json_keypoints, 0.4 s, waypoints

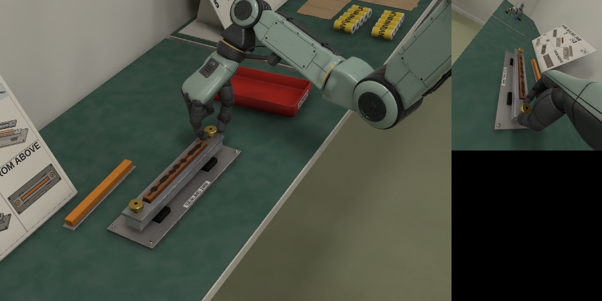R 617 145 922, 0 0 -100, 17 99 0, 14, tips 20 33 149, 21 78 150, 8 54 76, -14 51 67. Camera -263 871 1737, 60 -52 -61, -68 -74 -4
{"arm": {"points": [616.9, 145.3, 1041.5, 614.2, 128.5, 921.6, 619.9, 161.6, 921.5], "thumb": [19.6, 33.0, 148.7], "index": [20.9, 77.8, 149.9], "middle": [8.4, 53.6, 75.6], "ring": [-13.6, 51.2, 67.2]}}

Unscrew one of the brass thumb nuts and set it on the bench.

{"arm": {"points": [617.4, 145.6, 1042.1, 613.5, 122.5, 922.1, 621.3, 168.0, 922.0], "thumb": [19.5, 26.3, 148.7], "index": [18.8, 90.2, 149.7], "middle": [8.4, 53.4, 83.7], "ring": [-13.5, 49.2, 76.2]}}
